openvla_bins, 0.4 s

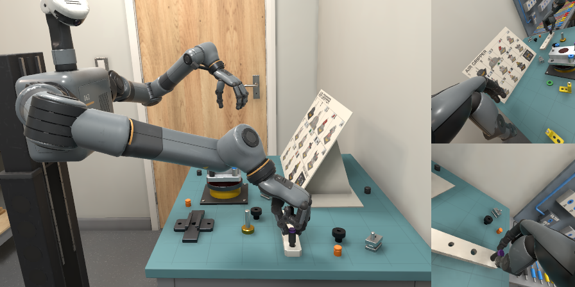R 167 187 781, 7 96 28, 93 4 -36, 3, tips 17 32 123, 24 58 125, 6 45 63, -14 42 56. L 54 -146 1353, 6 96 28, -86 -9 50, 60, tips 17 -8 124, 27 -84 125, 6 -85 125, -16 -85 121. Base. Camera 467, -6 -96 -28

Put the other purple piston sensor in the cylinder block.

126 109 123 130 127 130 0 129 130 128 128 127 128 128 128 128 128 128 128 128 128 128 128 128 128 157 128 128 128 128 128 128 128 128 128 128 128 128 128 128 128
